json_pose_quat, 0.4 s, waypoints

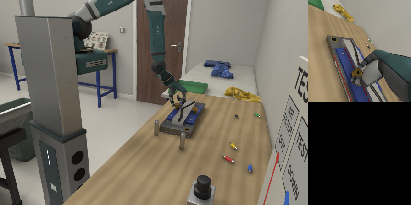R 392 -339 75, 0 0 -100, 68 -74 0, 18, tips 16 25 125, 15 69 125, 6 45 70. Base. Camera -549 -836 490, 77 53 -36, 58 -81 4
{"arm": {"position": [0.392, -0.339, 0.075], "rotation": [0.001, 0.932, 0.363, 0.000], "gripper": 0.018, "thumb": [0.016, 0.025, 0.125], "index": [0.015, 0.069, 0.125], "middle": [0.006, 0.045, 0.070]}, "base": [0.000, 0.000, 0.000]}

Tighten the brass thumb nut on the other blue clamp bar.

{"arm": {"position": [0.391, -0.339, 0.076], "rotation": [0.001, 0.931, 0.364, 0.001], "gripper": 0.014, "thumb": [-0.002, 0.029, 0.124], "index": [0.032, 0.065, 0.125], "middle": [0.006, 0.045, 0.069]}}
